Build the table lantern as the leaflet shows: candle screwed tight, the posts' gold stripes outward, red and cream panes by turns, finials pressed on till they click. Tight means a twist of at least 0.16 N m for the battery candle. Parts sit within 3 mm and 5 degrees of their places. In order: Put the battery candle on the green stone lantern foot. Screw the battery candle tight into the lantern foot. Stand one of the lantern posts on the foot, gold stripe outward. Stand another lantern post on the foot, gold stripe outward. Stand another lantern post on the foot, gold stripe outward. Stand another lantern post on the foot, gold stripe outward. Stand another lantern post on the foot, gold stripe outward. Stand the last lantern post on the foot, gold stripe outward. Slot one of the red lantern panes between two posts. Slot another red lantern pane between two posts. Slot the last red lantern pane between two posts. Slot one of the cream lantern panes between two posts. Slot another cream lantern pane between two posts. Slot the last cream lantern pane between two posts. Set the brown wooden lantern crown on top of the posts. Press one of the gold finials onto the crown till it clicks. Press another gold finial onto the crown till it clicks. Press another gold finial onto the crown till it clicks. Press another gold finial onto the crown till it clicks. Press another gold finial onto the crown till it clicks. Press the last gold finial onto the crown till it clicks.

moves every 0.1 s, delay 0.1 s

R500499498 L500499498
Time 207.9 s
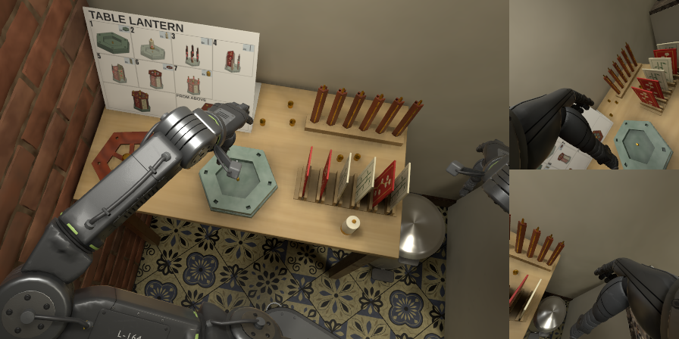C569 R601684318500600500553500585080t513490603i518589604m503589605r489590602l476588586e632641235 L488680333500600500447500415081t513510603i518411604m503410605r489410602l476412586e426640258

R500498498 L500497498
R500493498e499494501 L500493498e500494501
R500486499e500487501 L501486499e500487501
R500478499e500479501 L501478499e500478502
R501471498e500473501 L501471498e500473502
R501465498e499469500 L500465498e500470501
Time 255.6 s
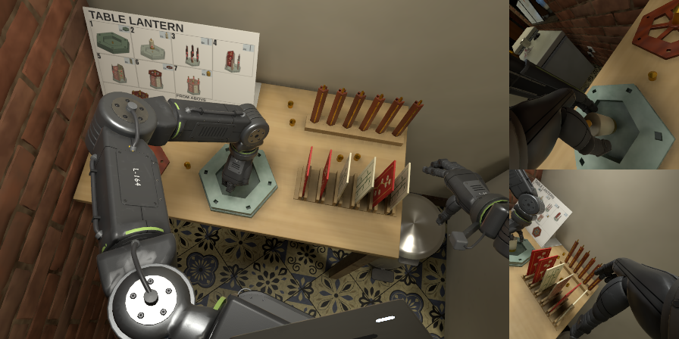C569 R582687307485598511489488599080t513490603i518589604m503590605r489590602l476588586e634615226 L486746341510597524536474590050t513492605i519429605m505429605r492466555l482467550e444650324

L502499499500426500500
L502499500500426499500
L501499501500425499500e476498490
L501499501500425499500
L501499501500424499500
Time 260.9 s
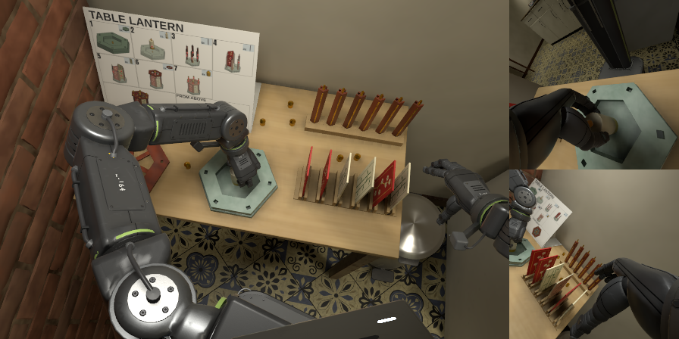C569 R582687307485598511489488599080t513490603i518589604m503590605r489590602l476588586e634615226 L487746340491597524462474589028t517481605i520440606m505441605r491464547l482465543e437651322

L496500499500547501500t496477492i498514496r500499500
L496500500500547501500t493477492e517499507
L496500500500547502500e517497507
L496500501501547502500t490478493e516496507
L497499501501542501500t489478493
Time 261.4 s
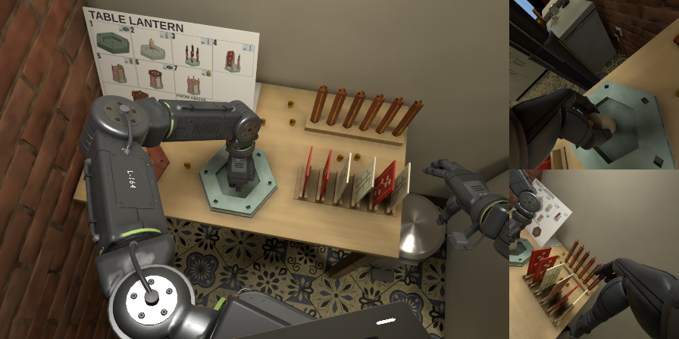C569 R582687307485598511489488599080t513490603i518589604m503590605r489590602l476588586e634615226 L486746340507597525521475594026t521480604i519441605m504441605r492464547l482465543e442650324

L499499501501534501500t487479493i500512497
L501499500500524501500
Lt486480493i500509498m500514495
L504499499
Lt485481493i499506498
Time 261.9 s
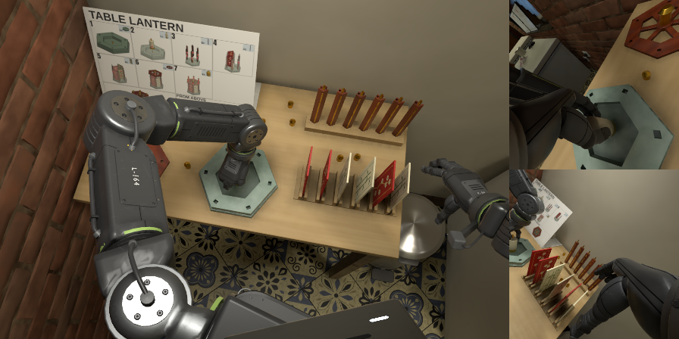C569 R581687307485598510488488599080t513490603i518589604m503590605r489590602l476588586e634615227 L485746341515597521554475581021t521477604i520445604m505441605r492464547l482465543e444649325

L504499498501501500500
hold
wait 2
Lt493491498i500503500m501508498
Lt501500500i500501500m500501500
L505500498t500501500i500499500m500499500
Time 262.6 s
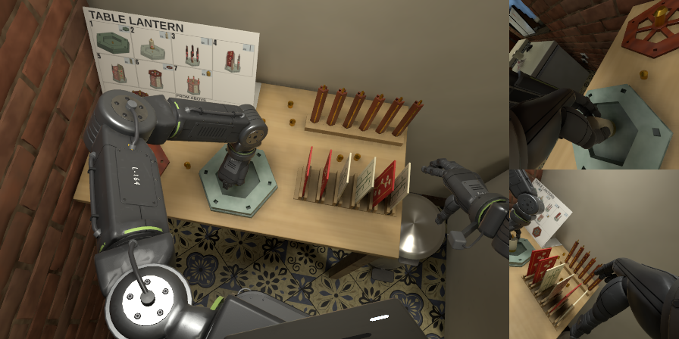C569 R582687307485598510489488599080t513490603i518589604m503590605r489590602l476588586e634615226 L485746341515597521555474580022t521477604i520445605m505441605r492464547l482465543e444649325

Lt498502500i500499500m500498500
Lt497502500i499498500m500498500
Lt497503500i499499500m500498500
Lt494510501i499492500m500492500r500502502l500502502
Lt492515500i499487500m500487499r500501503l500501502
